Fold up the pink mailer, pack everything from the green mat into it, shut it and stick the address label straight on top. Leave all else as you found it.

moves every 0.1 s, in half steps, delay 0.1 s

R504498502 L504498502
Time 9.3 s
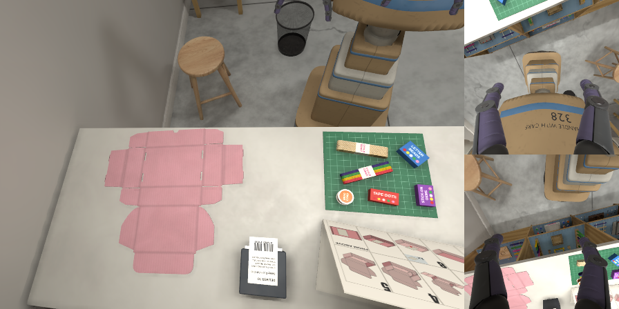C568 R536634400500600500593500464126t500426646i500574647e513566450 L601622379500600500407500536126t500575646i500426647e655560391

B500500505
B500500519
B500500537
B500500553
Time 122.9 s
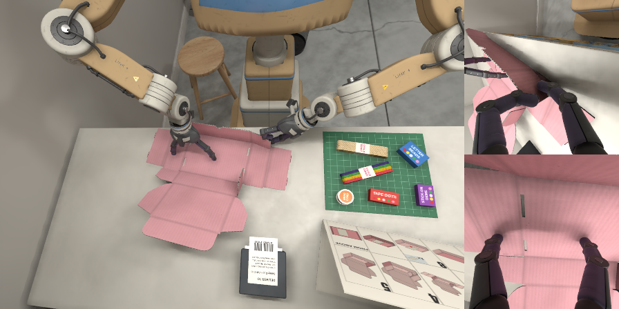C568 R442690318495597475598500481126t500425646i500574646e406587349 L504687324433574495573568506000t500500646i500488608e603615340

L468490464500514504500
L459490469499516502500
Rt500516505 L456490481500518500500
Ri500479507 L455490489500520500500
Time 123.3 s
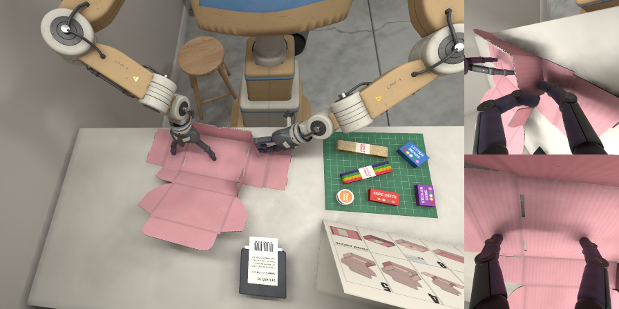C568 R442690318495597475598500481126t500425646i500574646e406587349 L498685316430571503571570498000t500501647i500489608e595613336

L454490500500520500500t500499499
Rt500515505 L457492508500520500500
Ri500479506 L461494514498520499500
L463498519498520499500
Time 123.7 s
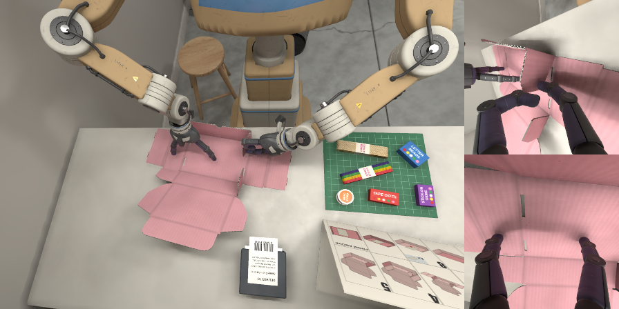C568 R442690318495597475598500481126t500426646i500574647e406587349 L489684317431571513570570488000t500500646i500489608e582610334

Rt500514504i500479505 L465500524500520500500
L471502527501520498500t500499500
L476504531501522498500
Rt500514504i500480505 L479506532500520500500
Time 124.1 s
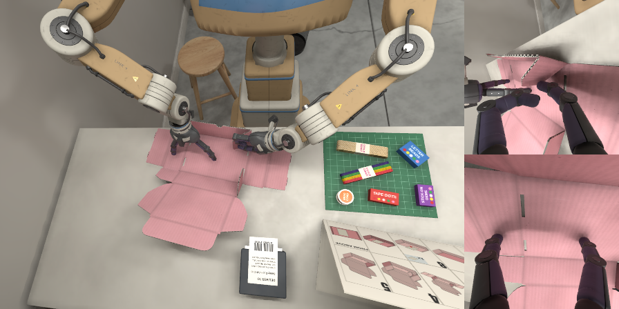C568 R442690318495597475598500481126t500425646i500573647e406587349 L483684321434571523568570478000t500500646i500489608e572608334

L483506534500516500500
Rt500513504 L487508534500512500500
L493506525500508500500
L497502516
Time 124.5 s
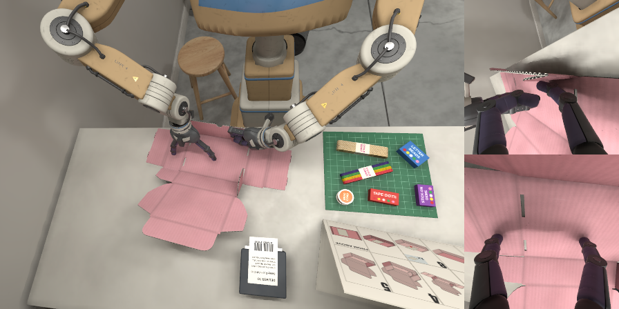C568 R442690318495597475598500481126t500425646i500573647e406587349 L479686328437571530565570471000t500499646i500489608e565608335

hold
hold
Ri500481505 Lt500501501
hold
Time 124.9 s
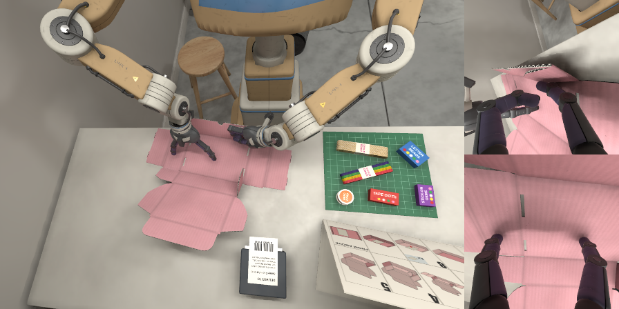C568 R442690318495597475598500481126t500425646i500573647e406587349 L479686329437571531565570470000t500499646i500489608e565608335

Lt500502501
Rt500512504
hold
Lt500502501
hold
Ri500482505
Lt500503501
Rt500512504
hold
hold
hold
Rt500511504 Lt500503502
Ri500483504
hold
hold
Lt500504502
Ri500484505
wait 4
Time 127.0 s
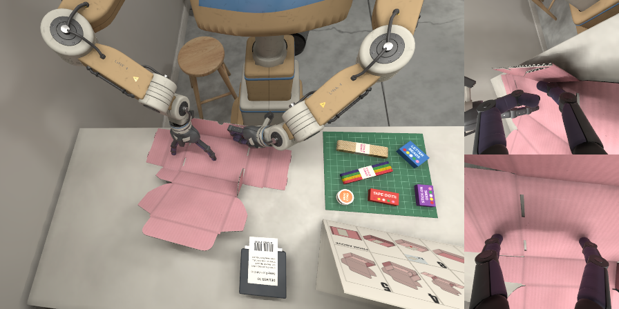C568 R442690318495597475598500481126t500425646i500573646e406587349 L479686329437571531565570470000t500500646i500489608e565608335

Rt500510503
Lt500504502
hold
Ri500484506
hold
Ri500485505
hold
Lt500504502
hold
hold
hold
Rt500509503
Ri500486504
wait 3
Rt500509504
hold
Ri500487504 L501498498500498500500t500505502
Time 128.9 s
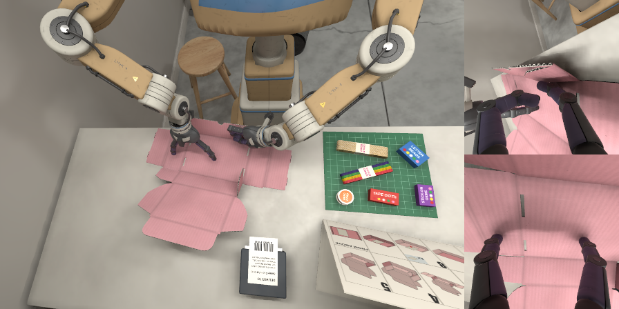C568 R442690318495597475598500481126t500425646i500573647e405587349 L479686329437571531565570470000t500500646i500489608e565608335

Rt500509503i500487503 L504494491500496500500
L509488480500490500500
Rt500508503 L513484471498486499500t500501500
Rt500508503i500488504 L516484468498482499500t500499500
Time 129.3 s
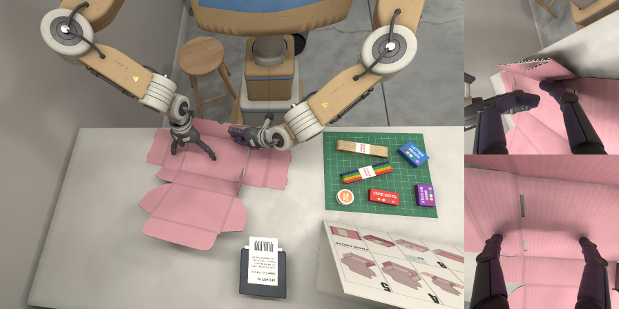C568 R442690318495597475598500481126t500425646i500573646e406587349 L480685327436571529566570473000t500504648i500489608e566608335

L520486474500482500500t500497499e534494491
L525488478500482500500t500496499
L528490482498482499500
L531492485499482497500t500498499
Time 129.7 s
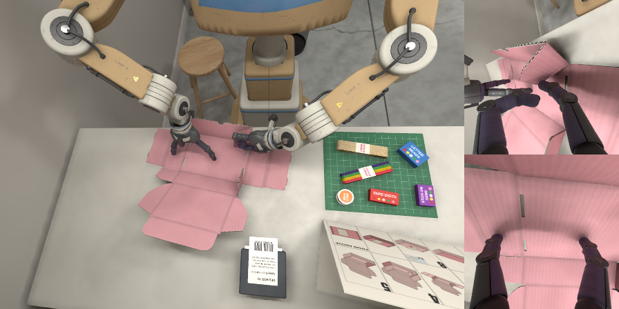C568 R442690318495597475598500481126t500425646i500573646e406587349 L484683321433572521569570481000t500502647i500489608e573607333

Rt500507502 L532494488499482497500
L530494491499482497500
Ri500489504 L530496496500482496500
L527498499500484496500
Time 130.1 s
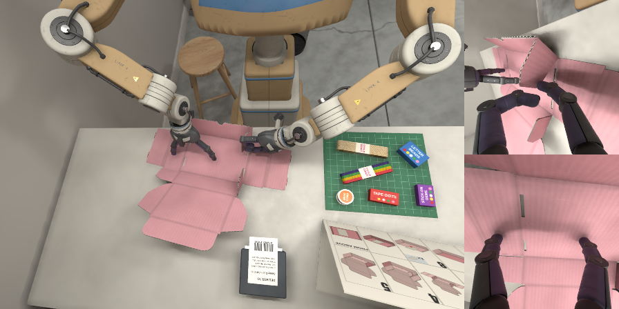C568 R442690318495597475598500481126t500425646i500573647e406587349 L490682317433573511572568489000t500500646i500489608e583608333

L522500499500488496500
L515500500499492497500
Ri500489504
hold
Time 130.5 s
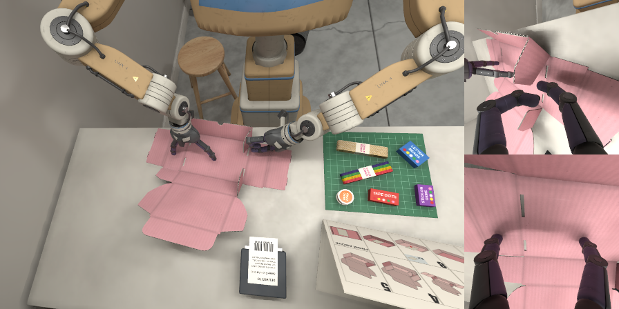C568 R442690318495597475598500481126t500425646i500573647e405587349 L495682317434575505575566496000t500500646i500489608e589609333

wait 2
Ri500490504
hold
L497498501
hold
Ri500490503
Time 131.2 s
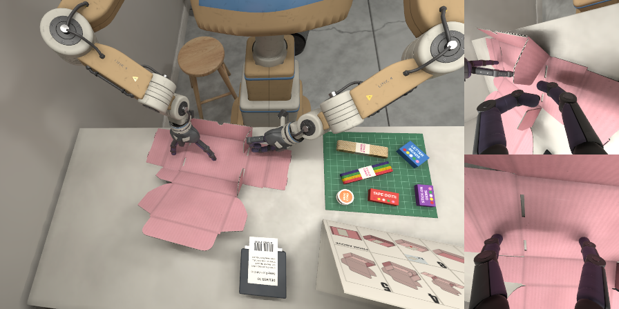C568 R442690318495597475598500481126t500425646i500573647e405587349 L495682316434575505575566496000t500500646i500489608e589609334

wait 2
Ri500491503 L501494494496502500500
L499488487490504502500
L498482480485508504500
L500480476481510505500
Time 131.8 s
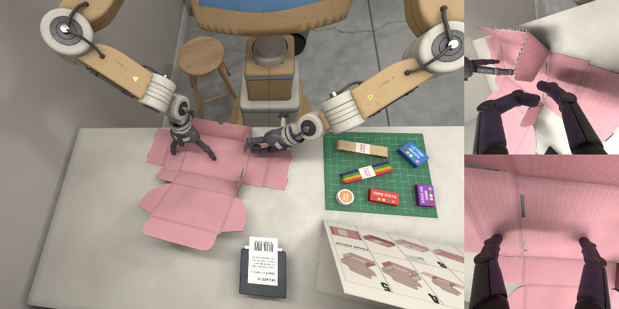C568 R442690318495597475598500481126t500425646i500573647e405587349 L495681314433574503574567492000t500500646i500489608e589608333

L499478473478510506500
L499476473478512506500
L498474475478512506500
L499474473478512506500
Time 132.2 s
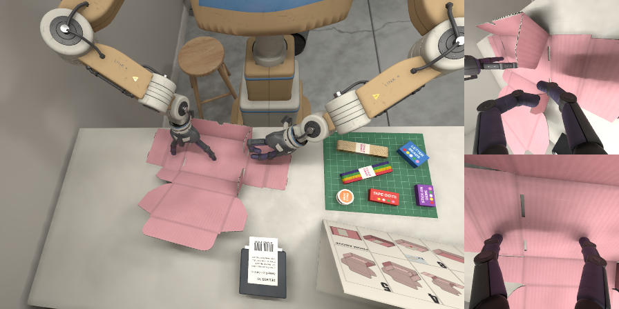C568 R442690318495597475598500481126t500425646i500573647e405587349 L494677309431572497570567475000t500500646i500489608e590606332

Ri500492503 L495478472480510506500
Rt500507503i500492502 L493478466478510506500
L486480461477506503500
L480480456477502503500
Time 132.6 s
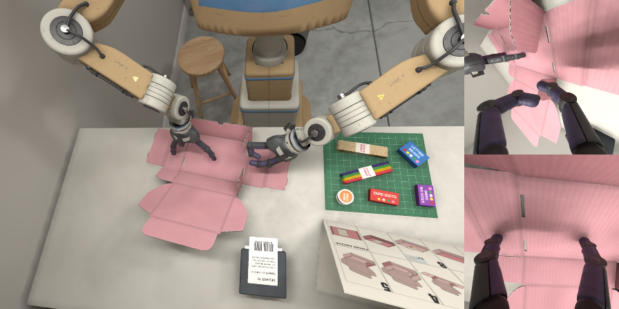C568 R442690318495597475598500481126t500425646i500573647e405587349 L493672302427568492565565460000t500500646i500489608e591604332

L471484450477500503500e470492494
L468486449475498502500
L465490450477498503500
L465496456480498502500
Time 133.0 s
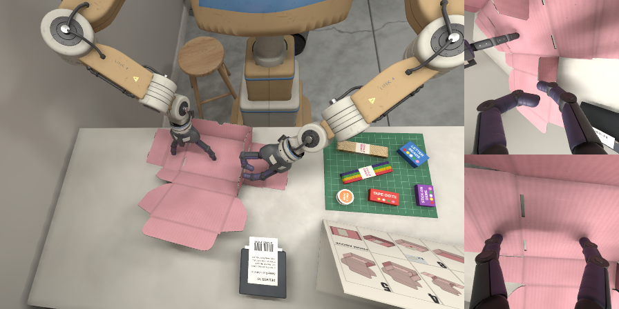C568 R442690318495597475598500481126t500425646i500574646e406587349 L487670291426565481564558450000t500500646i500489608e585603330

Ri500492503 L467506466
L472514475
Rt500506502 L479520489498498499500
L485522500
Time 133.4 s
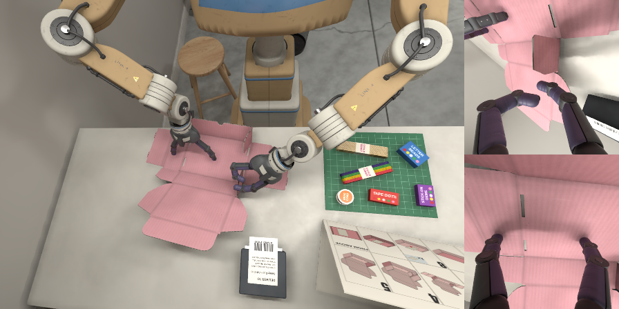C568 R442690318495597475598500481126t500425646i500574646e406587349 L481672284426563476564555447000t500500646i500489608e576604331

L492514503
hold
Ri500492504
hold
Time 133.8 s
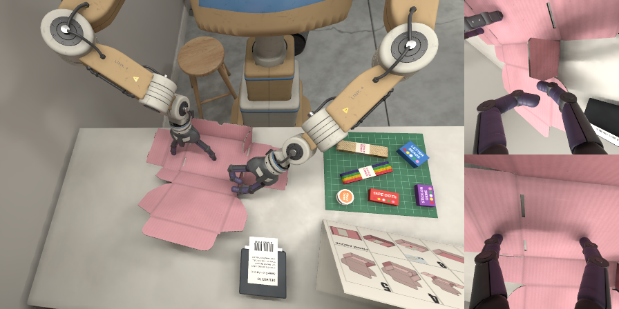C568 R442690318495597475598500481126t500425646i500574646e406587349 L479674284426563476564555447000t500500646i500489608e572606332

L500498504
Rt500505502 L501498507
Ri500493503 L502500510
L504500515
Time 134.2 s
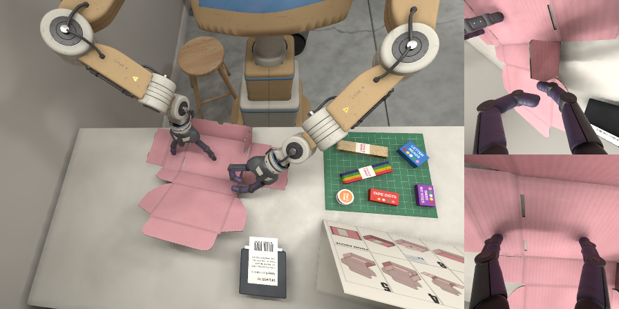C568 R442690318495597475598500481126t500425646i500574647e405587349 L479674285426563475564555447000t500500646i500489608e572606332

Ri500493502 L505498519
L505496524
L504496526
Rt500505502 L505498524t500501500
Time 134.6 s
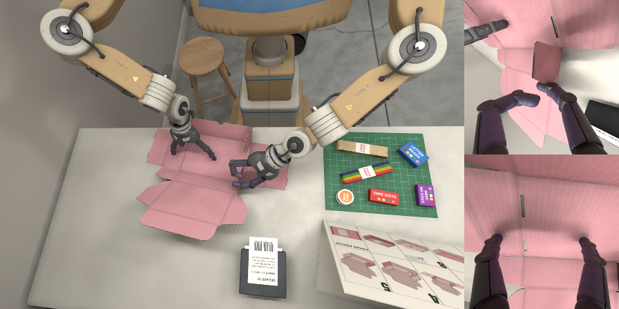C568 R442690318495597475598500481126t500425646i500573647e405587349 L480674288426563475565555447000t500499646i500489608e576607332

L505498524
L505500524t500502501
Ri500494502 L505502524
L505504524
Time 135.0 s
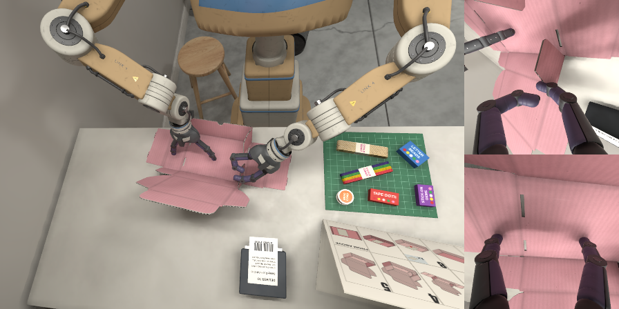C568 R442690318495597475598500481126t500425646i500573647e405587349 L481674293426563475564555447000t500499645i500489608e579607332

Rt500505502 L505506524t500503501
L502506525t500503502
L502506525t500504502
L502508525e505502502
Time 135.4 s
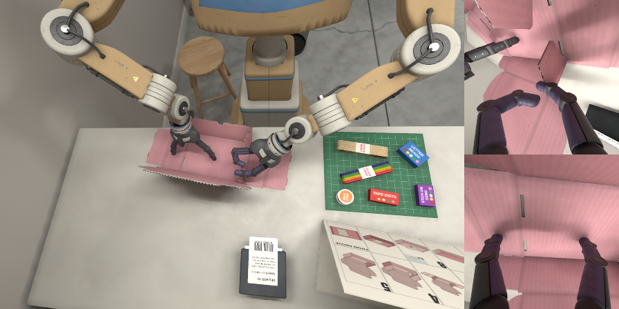C568 R442690318495597475598500481126t500425646i500574647e406587349 L482675297426563475564555447000t500499646i500489608e582609333

L501510522
L502510516t500504502
Rt500504502 L503510512
Ri500495502 L502506505
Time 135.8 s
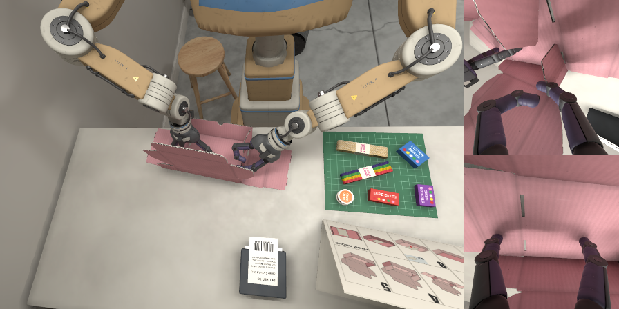C568 R442690318495597475598500481126t500425646i500574647e406587349 L482676301426563475564555447000t500499646i500489608e584609333

hold
Rt500504501 Lt500505502
hold
hold
Lt500506502
hold
hold
Lt500506503
hold
hold
Lt500506503
hold
Ri500496502 Lt500507503
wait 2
L502506501
Rt500504502
Ri500496501
Rt500505502
hold
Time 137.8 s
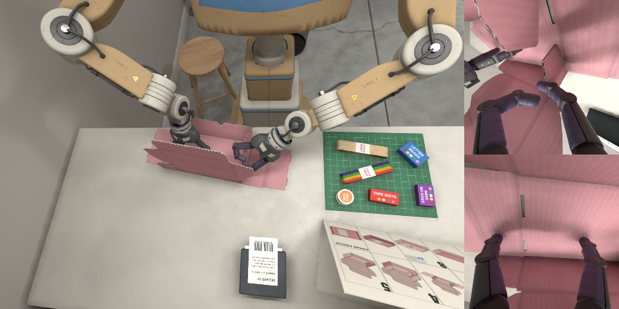C568 R442690318495597475598500481126t500425646i500574647e406587349 L482676301426562475564555447000t500499646i500489608e584609333

hold
hold
Rt500504502 Lt500508503
hold
hold
Rt500504501
hold
hold
Ri500496502
hold
hold
hold
hold
Lt500509503
hold
Rt500505502 Lt500509504
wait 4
Rt500506502
hold
hold
Rt500506503i500495502
hold
hold
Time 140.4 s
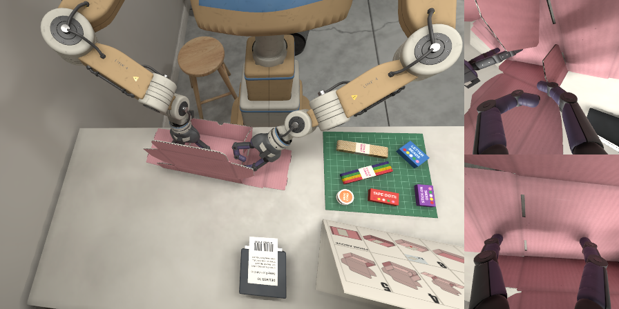C568 R442690318495597475598500481126t500425646i500574647e406587349 L482676301426562475564555447000t500500646i500489608e584609333

hold
hold
hold
Lt500508504
Rt500505502
hold
Rt500505501i500495502 Lt500508503
Rt500504501
hold
hold
hold
hold
hold
hold
hold
Lt500509503
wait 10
Rt500505502
hold
hold
Ri500494502
hold
hold
hold
Rt500506502
hold
hold
hold
hold
Rt500506503
Rt500507503
hold
hold
hold
hold
Rt500506502
Ri500494503
hold
hold
hold
Rt500505502
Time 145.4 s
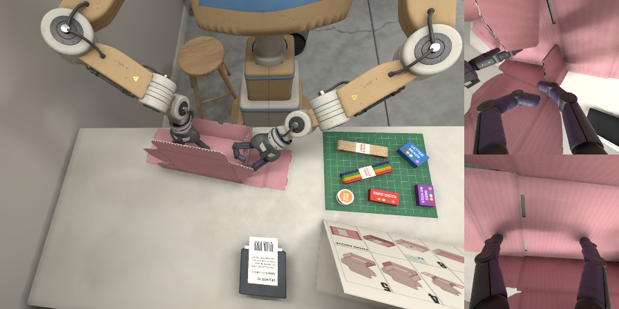C568 R442690318495597475598500481126t500425646i500574647e406587349 L482676301426562475564555447000t500500646i500489608e584609333

hold
Ri500494502
hold
hold
hold
Rt500505502
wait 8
Ri500494501
Lt500508504
Rt500504502
hold
hold
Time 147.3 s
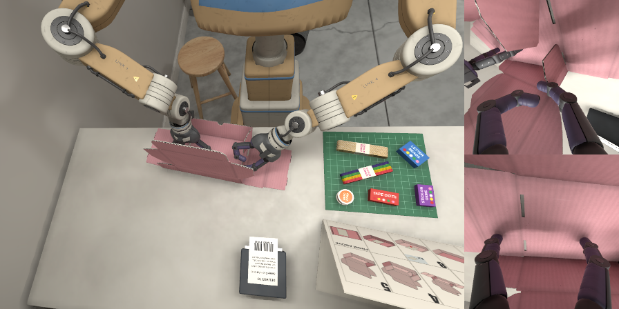C568 R442690318495597475598500481126t500425646i500574646e406587349 L482676301426562475564555447000t500500646i500489608e584609333

Ri500495503
Lt500509503
Rt500504501
hold
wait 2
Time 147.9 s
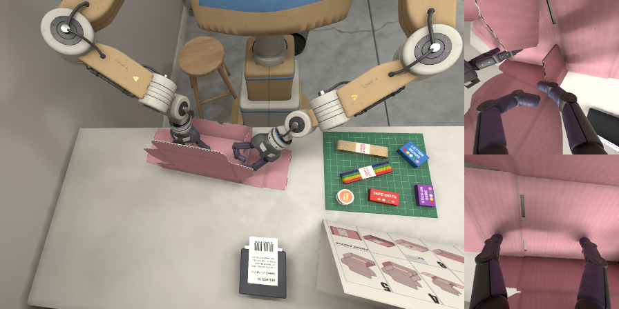C568 R442690318495597475598500481126t500425646i500574647e406587349 L482676301426562475564555447000t500500646i500489608e584609333

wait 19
Rt500505502
hold
hold
hold
hold
hold
hold
hold
hold
hold
Rt500506502
hold
hold
hold
hold
Rt500506503
hold
Rt500507503
hold
Rt500506502
Lt500508503
hold
hold
hold
Rt500505502i500494502
hold
hold
hold
hold
hold
hold
Lt500509504
Ri500494503
Rt500505502
hold
Rt500504501
Ri500494502
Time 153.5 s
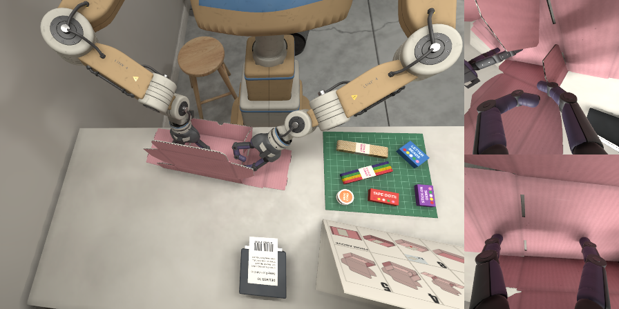C568 R442690318495597475598500481126t500425646i500574647e406587349 L482676301426562475564555447000t500500646i500489608e584609333

hold
hold
Lt500508503
Ri500494502
hold
hold
Rt500505502
hold
Ri500494502
hold
hold
Rt500506502
Rt500506503
hold
Rt500507503
hold
hold
Rt500506502
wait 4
Lt500509503
Rt500505502
Ri500493503
hold
hold
hold
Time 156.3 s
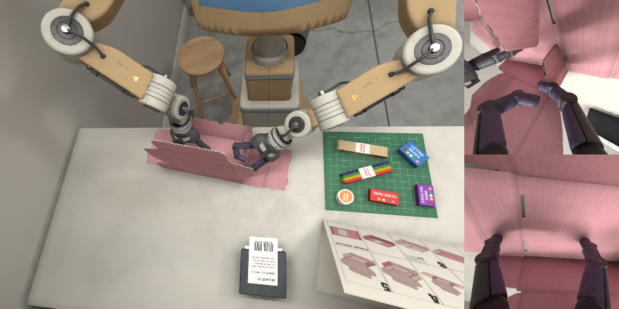C568 R442690318495597475598500481126t500425646i500574647e406587349 L482676301426562475564555447000t500500646i500489608e584609333

hold
hold
hold
Lt500508504
hold
hold
hold
hold
hold
hold
hold
Rt500505502
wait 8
Rt500504501
hold
hold
Ri500494502
Rt500505502
hold
hold
Lt500509503
hold
hold
Rt500506503
hold
Rt500507503
hold
hold
Rt500506502
Lt500508504
Ri500493503
hold
hold
hold
hold
